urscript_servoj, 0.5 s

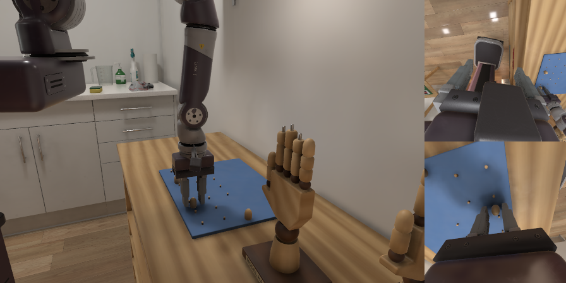R joints 84 46 56 86 -1 -7 -97, 86 -451 32, 0 1 -100, -24 97 1, 31. L joints -39 18 34 96 0 33 39, 347 -48 276, 0 0 -100, 0 -100 0, 94. Torso joints 842. Base. Camera -555 -450 394, 95 -7 -31, -8 -100 0
servoj([1.4741, 0.8055, 0.9692, 1.4938, -0.0221, -0.1191, -1.6957]) # right
rq_move(172) # right
servoj([-0.6869, 0.3100, 0.5886, 1.6706, 0.0010, 0.5696, 0.6858]) # left
rq_move(0) # left
set_torso([0.842])
set_base([0.000, 0.000, 0.0000])

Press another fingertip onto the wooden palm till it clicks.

servoj([1.4726, 0.8103, 0.9695, 1.4891, -0.0181, -0.1209, -1.6983]) # right
rq_move(255) # right
servoj([-0.6873, 0.3105, 0.5884, 1.6702, 0.0002, 0.5703, 0.6869]) # left
set_base([0.000, 0.000, -0.0002])
